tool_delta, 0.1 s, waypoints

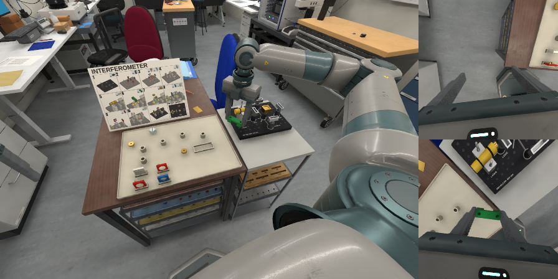R 111 447 517, -1 100 0, 81 1 -59, 66. L -541 400 192, 0 100 0, 87 0 50, 128. Camera 1337, 0 74 67, 100 0 0

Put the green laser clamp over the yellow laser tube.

R544489471499500529490 L500499500500501500500
